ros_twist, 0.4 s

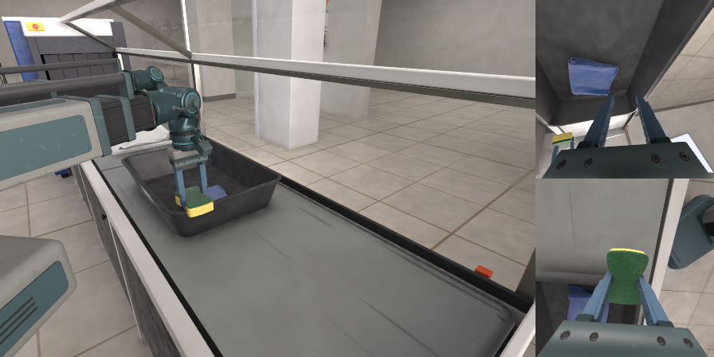R 493 -335 166, 0 -1 -100, -70 71 0, 43. L 864 -206 210, -8 -58 -81, 87 -43 23, 40. Camera -139 -611 529, 90 13 -42, 13 -99 -1

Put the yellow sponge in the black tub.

right_twist: {linear: {x: 0.209, y: 0.034, z: -0.001}, angular: {x: 0.00, y: -0.01, z: -0.11}}
right_gripper: {position: 0.041}
left_twist: {linear: {x: 0.000, y: 0.000, z: 0.000}, angular: {x: 0.00, y: 0.00, z: 0.00}}
left_gripper: {position: 0.040}
